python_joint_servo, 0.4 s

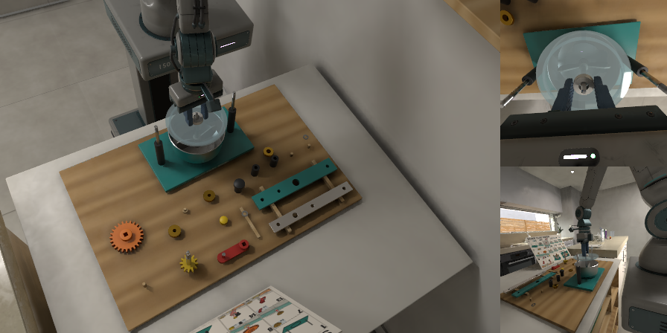R joints 6 16 -9 134 5 30 -21, 402 -82 159, 0 0 -100, 6 -100 0, 31. Torso joints 579. Base. Camera 927 -333 954, -38 33 -87, 50 86 11
arm.servo_j([0.101, 0.280, -0.149, 2.331, 0.082, 0.531, -0.372])
arm.gripper.move(0.031)
torso.move(0.579)
base.move(0.000, 0.000, 0.000)

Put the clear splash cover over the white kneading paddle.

arm.servo_j([0.106, 0.306, -0.143, 2.337, 0.091, 0.500, -0.380])
arm.gripper.move(0.000)
